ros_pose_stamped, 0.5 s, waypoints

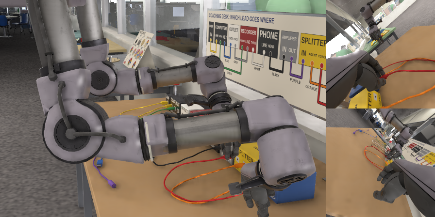R 428 -194 894, 17 24 -96, -11 97 22, 29, tips 15 25 125, 22 69 126, 5 69 125, -11 40 66, -27 38 60. L 427 104 895, 8 -22 -97, -21 95 -23, 7, tips 15 -36 124, 21 -57 125, 5 -58 125, -12 -43 56, -28 -40 51. Base. Camera 213 -907 1291, 4 97 -26, 100 -4 0
right_pose: {position: {x: 0.4278, y: -0.1938, z: 0.8941}, orientation: {x: -0.047, y: 0.988, z: 0.116, w: 0.090}}
right_gripper: {position: 0.0289}
right_thumb: {thumb_x: 0.0147, thumb_y: 0.0252, thumb_z: 0.1248}
right_index: {index_x: 0.0224, index_y: 0.0690, index_z: 0.1255}
right_middle: {middle_x: 0.0050, middle_y: 0.0691, middle_z: 0.1252}
right_ring: {ring_x: -0.0113, ring_y: 0.0398, ring_z: 0.0659}
right_little: {little_x: -0.0271, little_y: 0.0378, little_z: 0.0596}
left_pose: {position: {x: 0.4269, y: 0.1040, z: 0.8946}, orientation: {x: -0.109, y: 0.987, z: -0.115, w: 0.029}}
left_gripper: {position: 0.0066}
left_thumb: {thumb_x: 0.0145, thumb_y: -0.0361, thumb_z: 0.1239}
left_index: {index_x: 0.0214, index_y: -0.0575, index_z: 0.1253}
left_middle: {middle_x: 0.0050, middle_y: -0.0580, middle_z: 0.1250}
left_ring: {ring_x: -0.0118, ring_y: -0.0427, ring_z: 0.0556}
left_little: {little_x: -0.0277, little_y: -0.0399, little_z: 0.0513}
base: {forward: 0.0000, left: 0.0000, turn_left: 0.000}

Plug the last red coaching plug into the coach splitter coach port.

right_gripper: {position: 0.0286}
right_thumb: {thumb_x: 0.0148, thumb_y: 0.0250, thumb_z: 0.1248}
right_index: {index_x: 0.0223, index_y: 0.0691, index_z: 0.1255}
right_ring: {ring_x: -0.0113, ring_y: 0.0401, ring_z: 0.0663}
right_little: {little_x: -0.0274, little_y: 0.0379, little_z: 0.0589}
left_pose: {position: {x: 0.4526, y: 0.1093, z: 0.8437}, orientation: {x: -0.119, y: 0.985, z: -0.107, w: 0.056}}
left_gripper: {position: 0.0000}
left_thumb: {thumb_x: 0.0176, thumb_y: -0.0579, thumb_z: 0.1155}
left_index: {index_x: 0.0204, index_y: -0.0446, index_z: 0.1203}
left_middle: {middle_x: 0.0050, middle_y: -0.0485, middle_z: 0.1203}
left_ring: {ring_x: -0.0116, ring_y: -0.0419, ring_z: 0.0563}
left_little: {little_x: -0.0275, little_y: -0.0400, little_z: 0.0512}
